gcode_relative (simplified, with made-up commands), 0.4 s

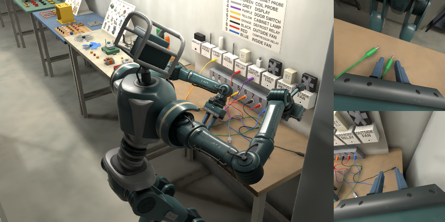R 476 -379 249, 69 15 -71, 22 -98 0, 30. L 352 31 16, -63 -5 -78, -9 100 0, 30. Base. Camera -543 -1132 1021, 43 73 -53, 85 -52 -4

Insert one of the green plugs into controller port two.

T2 G91 G1 X0.1 Y0.3 Z-4.3 A-0.2 B0.1 C0.0 S0.0
